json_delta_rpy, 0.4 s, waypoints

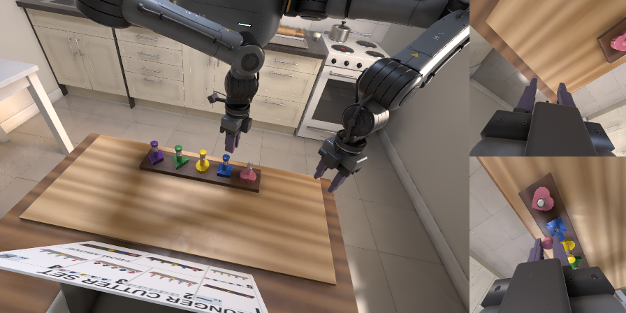R 286 89 136, 0 0 -100, 95 -30 0, 22. L 380 370 158, 0 0 -100, -76 -65 0, 42. Base. Camera 828 133 604, -73 -4 -69, -16 98 11

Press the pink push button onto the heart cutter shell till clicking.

{"right": {"position": {"x": 19.4, "y": 63.6, "z": -0.2}, "rotation": {"roll": 0.2, "pitch": -0.2, "yaw": 0.0}, "grip": 0.14}, "left": {"position": {"x": 0.3, "y": -0.1, "z": 0.6}, "rotation": {"roll": 0.0, "pitch": -0.2, "yaw": -0.5}}, "base": {"forward": 0.0, "left": -0.4, "turn_left": 0.0}}
